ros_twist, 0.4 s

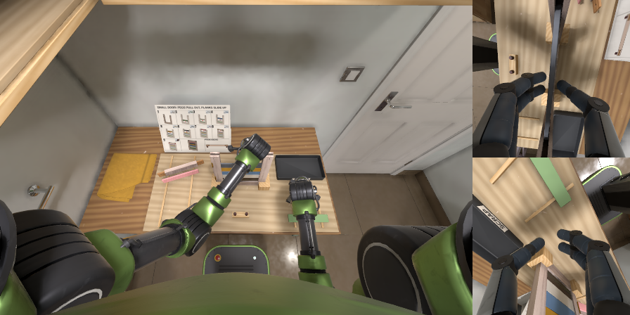R 380 -262 187, 0 0 -100, -86 51 0, 20, tips 0 -19 145, 12 18 147, -12 18 146. L 512 -25 260, -7 21 -97, 100 0 -7, 17, tips 0 18 146, 12 -16 146, -12 -16 147. Base. Head 0 60. Camera 99 -1 1042, 49 0 -87, 0 -100 0

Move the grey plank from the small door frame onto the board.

right_twist: {linear: {x: 0.000, y: 0.000, z: 0.000}, angular: {x: 0.00, y: 0.00, z: 0.00}}
right_gripper: {position: 0.020}
right_thumb: {thumb_x: 0.000, thumb_y: 0.000, thumb_z: 0.000}
right_index: {index_x: 0.000, index_y: 0.000, index_z: 0.000}
right_middle: {middle_x: 0.000, middle_y: 0.000, middle_z: 0.000}
left_twist: {linear: {x: 0.001, y: 0.001, z: -0.004}, angular: {x: 0.00, y: 0.00, z: 0.00}}
left_gripper: {position: 0.002}
left_thumb: {thumb_x: 0.000, thumb_y: -0.018, thumb_z: -0.007}
left_index: {index_x: 0.000, index_y: 0.012, index_z: -0.005}
left_middle: {middle_x: 0.000, middle_y: 0.013, middle_z: -0.005}
cmd_vel: {linear: {x: 0.000, y: 0.000}, angular: {z: 0.000}}
head: {pan: 0.00, tilt: 0.00}
